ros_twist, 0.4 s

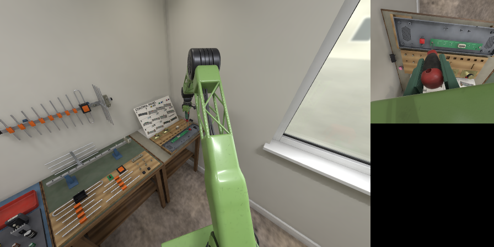R 943 -118 168, 0 -1 -100, -80 60 -1, 32. Base. Camera 25 170 760, 79 -23 -56, -28 -96 0

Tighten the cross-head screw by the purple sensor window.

twist: {linear: {x: 0.003, y: -0.001, z: 0.001}, angular: {x: 0.00, y: 0.02, z: 1.19}}
gripper: {position: 0.000}
cmd_vel: {linear: {x: 0.000, y: 0.000}, angular: {z: 0.000}}
